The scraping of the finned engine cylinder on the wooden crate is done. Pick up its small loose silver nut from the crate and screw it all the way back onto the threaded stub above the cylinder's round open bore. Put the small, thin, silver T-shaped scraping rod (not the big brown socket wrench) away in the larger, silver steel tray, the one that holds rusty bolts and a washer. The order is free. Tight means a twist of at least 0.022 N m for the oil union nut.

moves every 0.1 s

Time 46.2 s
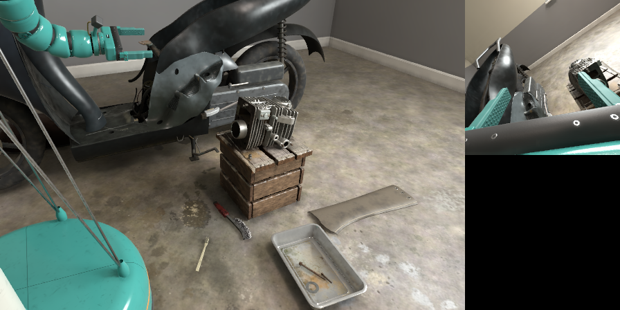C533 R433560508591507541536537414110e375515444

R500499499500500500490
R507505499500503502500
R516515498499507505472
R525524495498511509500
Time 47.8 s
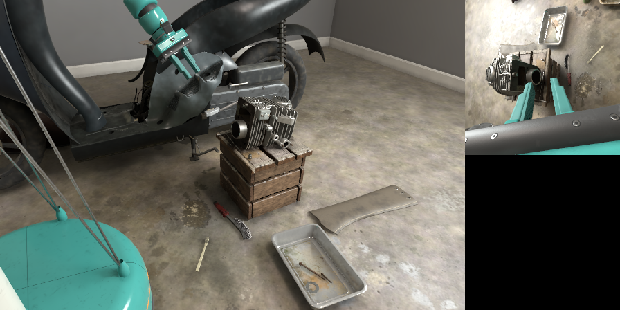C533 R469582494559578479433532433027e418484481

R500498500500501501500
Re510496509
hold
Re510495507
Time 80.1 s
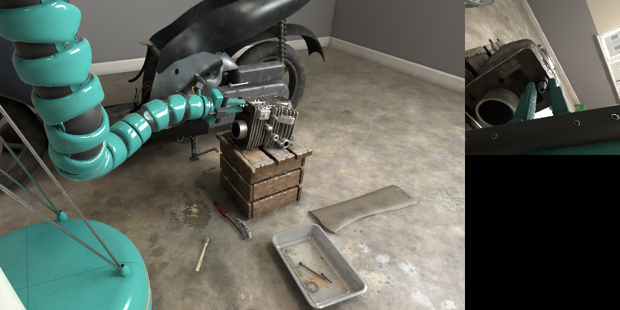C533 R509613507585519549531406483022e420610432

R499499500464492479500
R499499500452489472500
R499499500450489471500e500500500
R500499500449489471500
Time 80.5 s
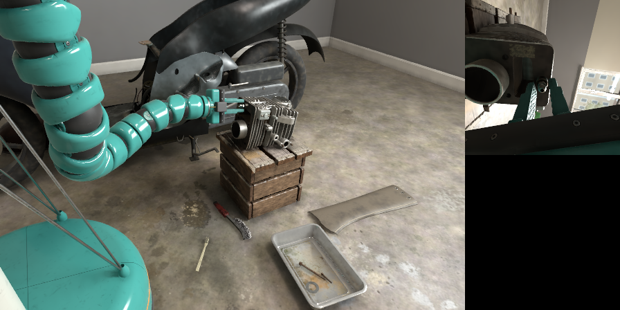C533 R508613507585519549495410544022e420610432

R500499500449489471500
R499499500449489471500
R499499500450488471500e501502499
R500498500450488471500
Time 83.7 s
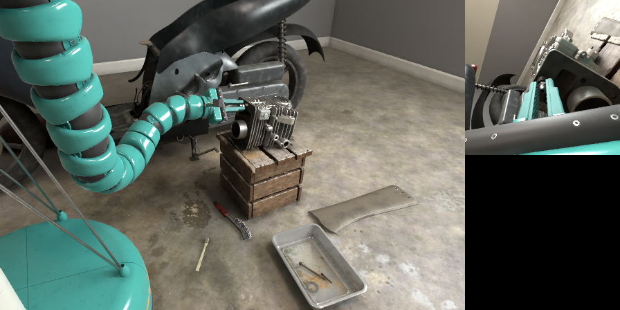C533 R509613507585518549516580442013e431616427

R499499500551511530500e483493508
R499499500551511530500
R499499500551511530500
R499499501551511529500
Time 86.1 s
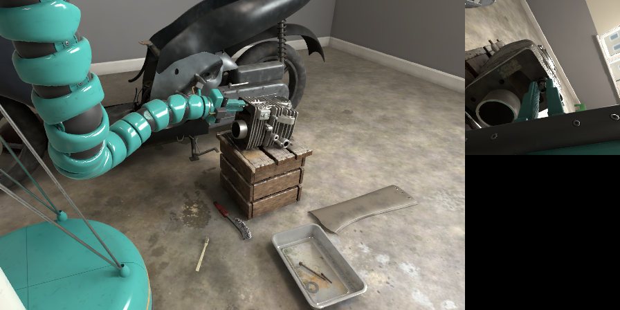C533 R509613507585519549531407482013e420610432

R500499499500500500509
hold
hold
hold
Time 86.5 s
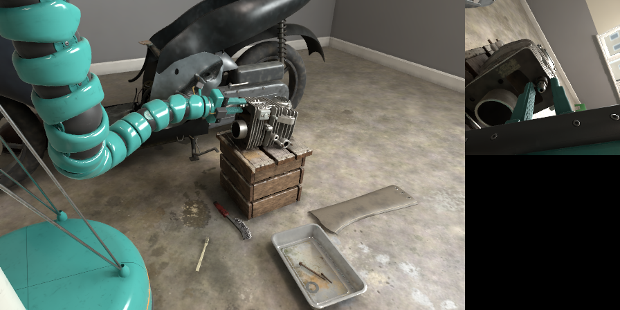C533 R509613507585519549531407482027e420610432

hold
R499499500498500499500
R499499500483496490500
R499499500464492479500
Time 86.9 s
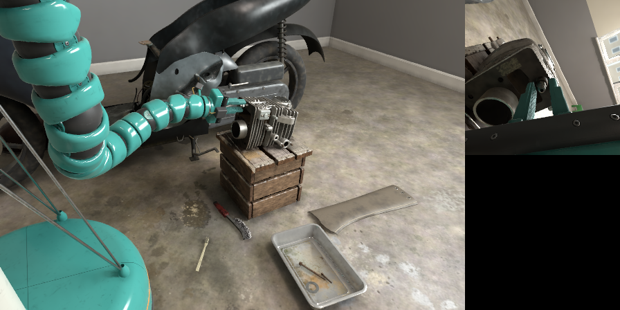C533 R509613507585519549526404491022e420610432

R499499500452490472500
R499499500449489471500e500500500
R500499500449489471500
R500499499450489471500
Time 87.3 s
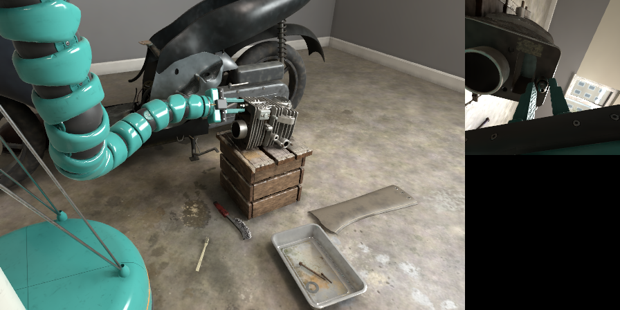C533 R509613507585519549489415552022e421610432

R500499500450489471500e501501499
R499499500449489471500
R499499500449489471500
R499498500449488471500
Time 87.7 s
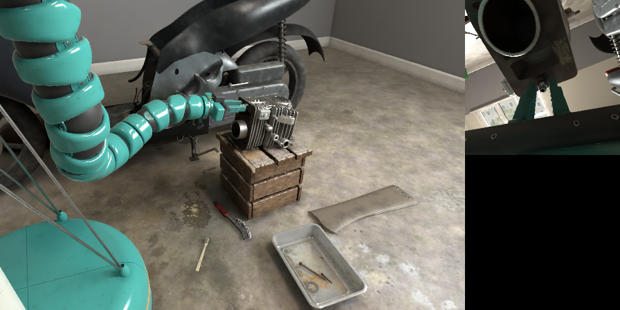C533 R509613507585519548452494587022e422611431

R500498500449488471500e502501499
R500498500450489470500
R499498500450489470500
R499498500449489471500e504503498
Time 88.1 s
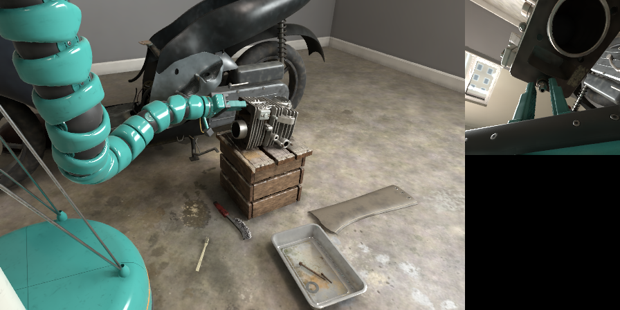C533 R509613507585519549454571553022e423613430

R500499499449489471500
R500499499450489471500
R500498500450489471500e508504496
R500498500449489470500
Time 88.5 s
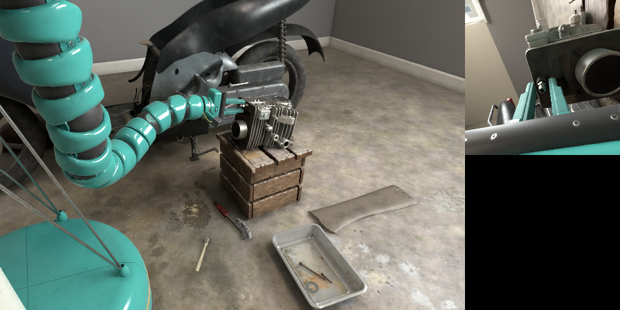C533 R509613507585519549489598481022e426614429

R500499500449489470500
R499499500450489471500e512504495
R499498500450489471500
R499498500449489471500
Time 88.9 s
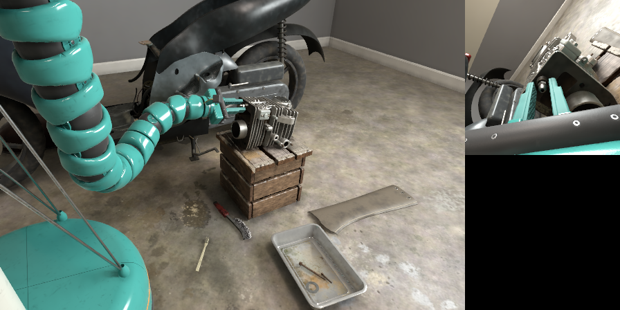C533 R509613507585519549532554423022e432616427

R500499499449489471500
R500498500451489471486
R500499500466493480500e512500496
R499499500486497492500
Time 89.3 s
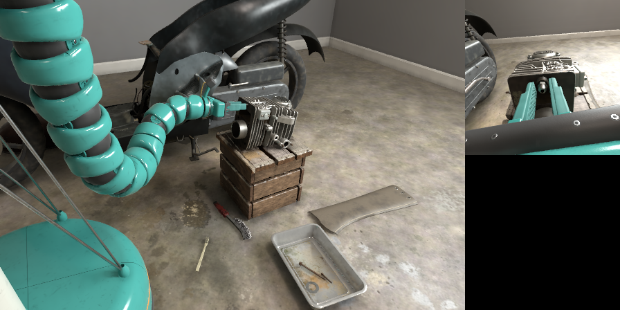C533 R509613507585519549552482416022e440617424

hold
hold
hold
R499499500501500501500
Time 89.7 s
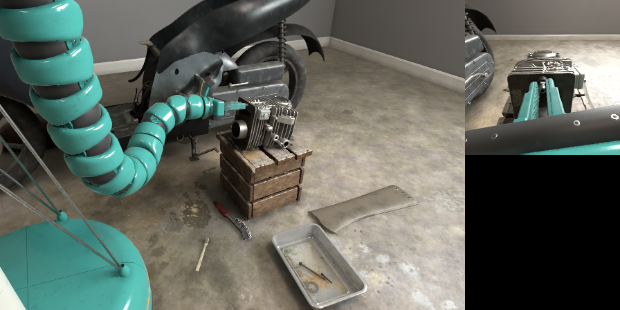C533 R509613507585519549552480417013e439617424

R499499500517504509500
R499499500537508521504
R500499500548510527500
R500499500550511529500
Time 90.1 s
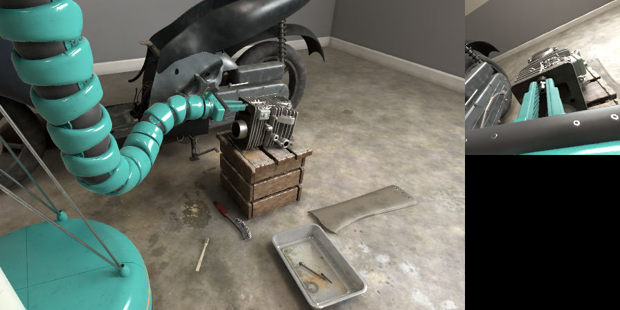C533 R509613507585519549546520413013e435617426

R500499500550511529500
R499499500550511530500e481494508
R499499500551511530500
R499499500551512529500
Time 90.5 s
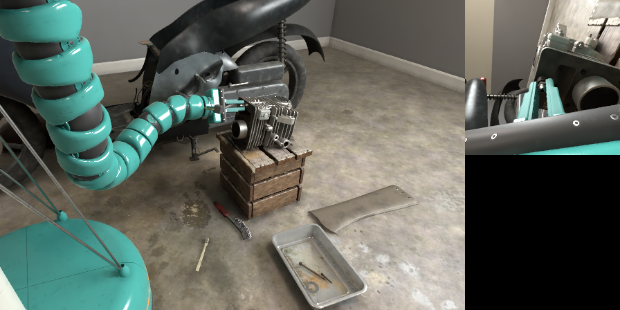C533 R509613507585519549510586450013e427615428

R499499500550512529500
R499499500550511529500
R499499500551510529500
R499499500551511529500
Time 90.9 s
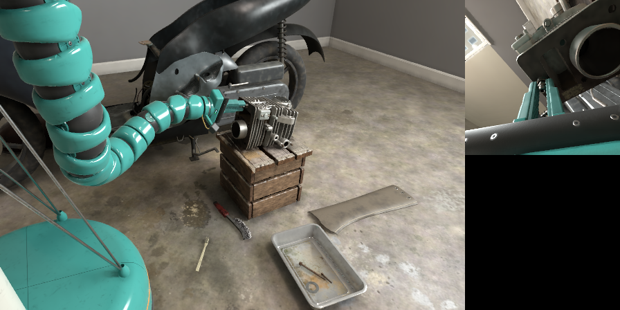C533 R509613507585518549463587532013e424613430

R500499500551511530500
R500499500550511529500
R500498500550511529500e494494504
R499498500551511529500
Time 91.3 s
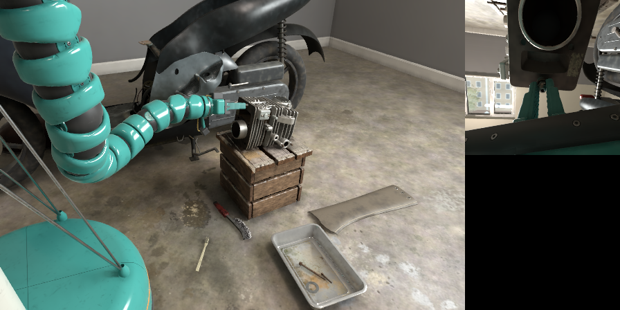C533 R509613507585519549448522583013e422611431

R500498500551511529500
R500498500551511529500
R500498500551511528500
R500498500551512528500
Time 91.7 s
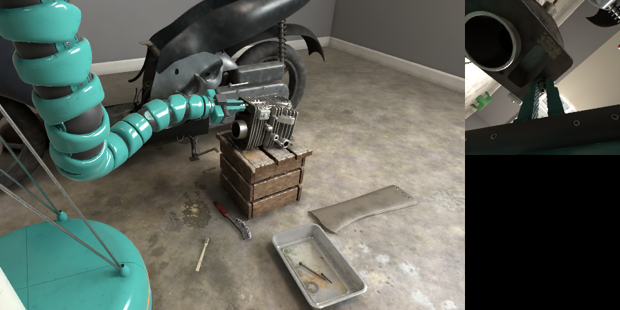C533 R509613507585519549466449579013e421611432

R500499500551511529500
R500499500551511529500
R500499500550511529500
R500499500549511528515
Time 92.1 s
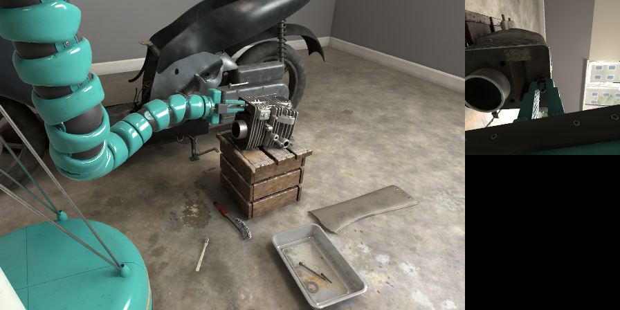C533 R509613507585519549514402514013e421610432

R500499500534508519509
R500499500515504508500
Re498498501
R499499500498499499500
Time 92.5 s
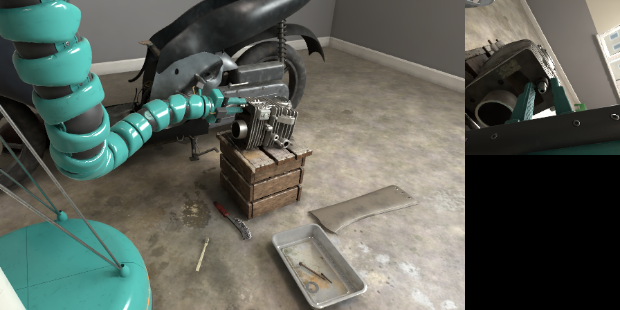C533 R509613507585519549531407481022e421610432

R499499499483496490500
R499499499464492479500
R499500500452489473500
R499499500449489471500e500500501
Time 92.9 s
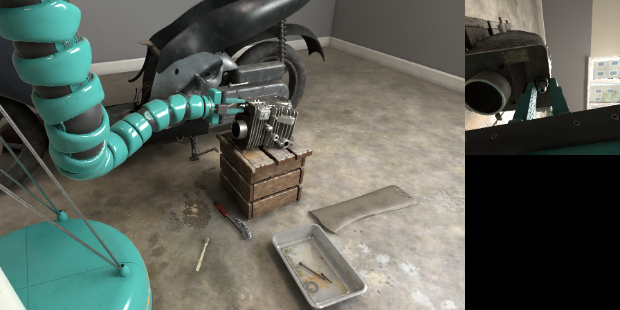C533 R509613507585519549506404526022e421610432

R500499500449489470500
R500499500450489471500
R499499499450489471500e500500500
R499499500449489471500
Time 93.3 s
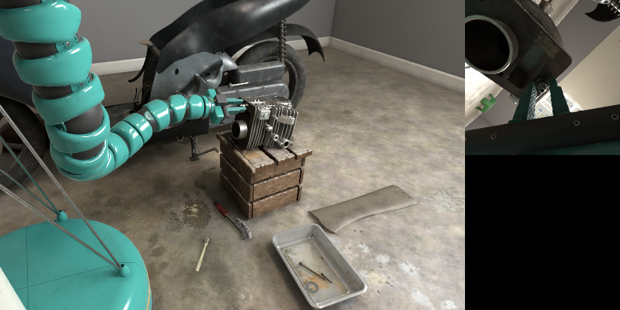C533 R509613507585519549464453581022e421611432

R500499500449489471500
R500498500449488471500
R499498500449488471500
R499499500450489470500
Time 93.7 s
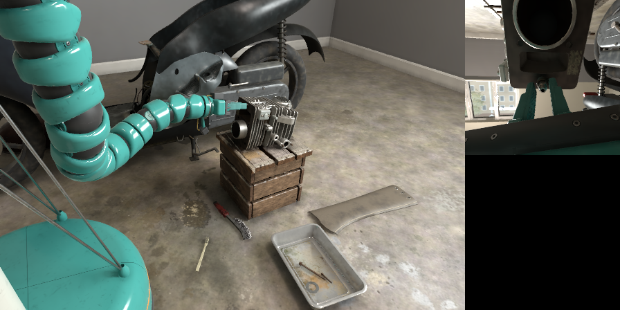C533 R509613507585519549447536577022e422611431

R499499500450489470500e503503498
R499498500449489471500
R500498500449489471500
R500499500450489471500
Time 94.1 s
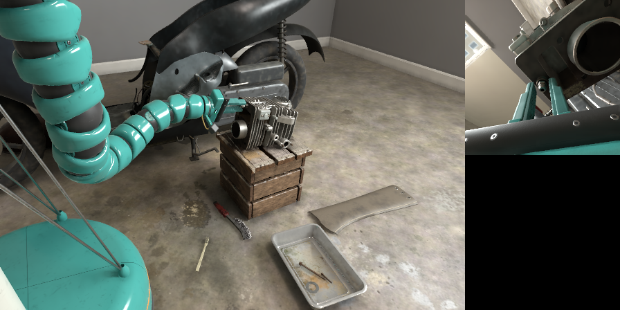C533 R509613507585519549464589528022e424612431

R500499499450489471500
R499498499449489471500
R499498500449489470500e509505496
R500498500450489470500
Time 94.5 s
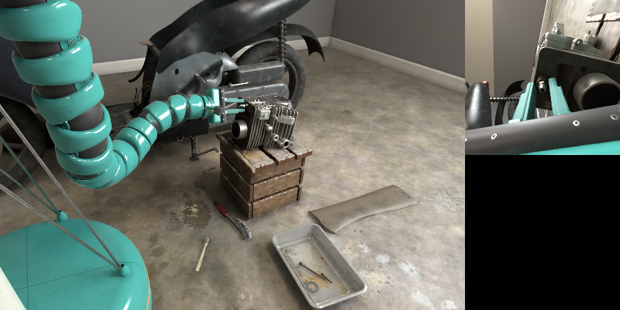C533 R509613507585519549512584446022e428615429

R500499500450489471500
R500498500449489471500
R499498500449489471500
R499498499451489472500e516502494
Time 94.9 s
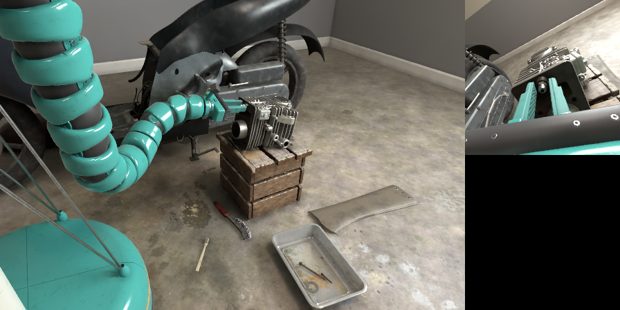C533 R509613507585519549547514413022e435617426

R499498500466492480500
hold
hold
R500499500500500500500
hold
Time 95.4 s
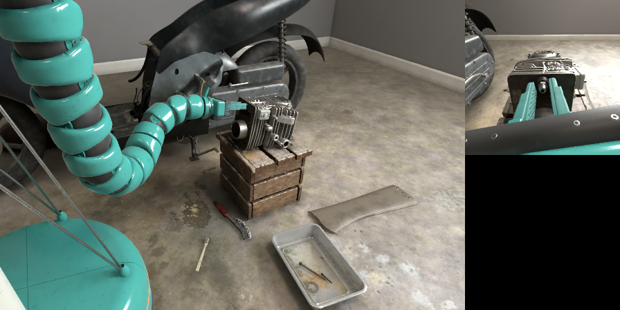C533 R509613507585519549552479417022e437617425

hold
R499499499500500500486
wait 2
R500499500
hold
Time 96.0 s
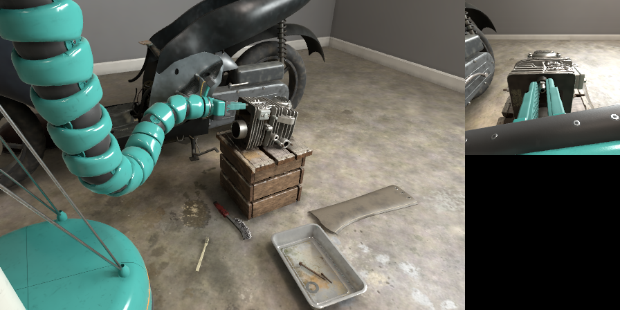C533 R509613507585519549552479417013e437617425

hold
R500499500502501500500
R500499500514503508504
R500499500530507517500
R500499500540509523500
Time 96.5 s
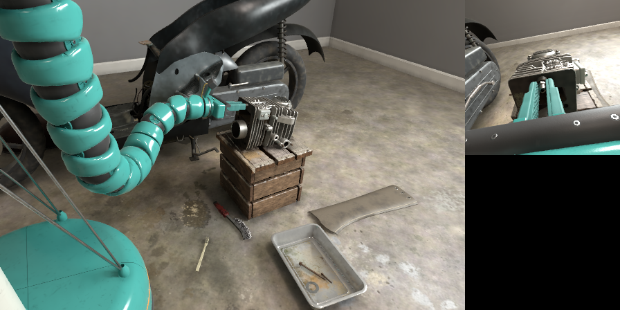C533 R509613507585519549549504413013e435617426

R500499500542509524500
R500499500542509524500e484496506
R500499500541510524500
R500499500535508520500
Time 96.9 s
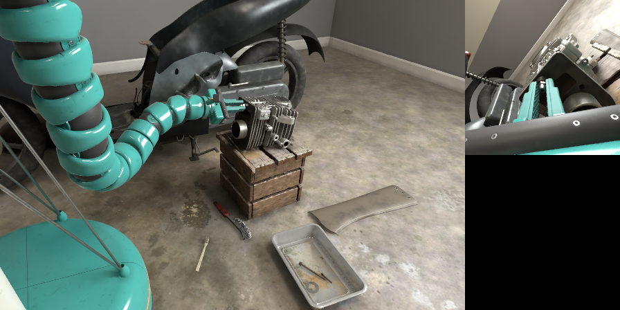C533 R509613507585519549525567431013e429615428

R500499500526506515500
R500499500521505513500
R500499500520504512500
R499499500520504511500
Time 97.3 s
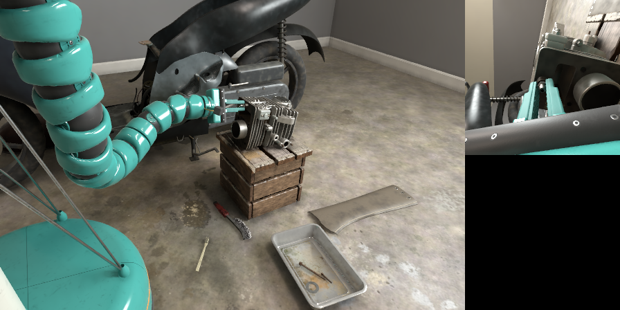C533 R509613507585519549504590458013e427614429

R499499500520505511500
R499499500520505512500
R499499500520504512500
R500499500520504511500
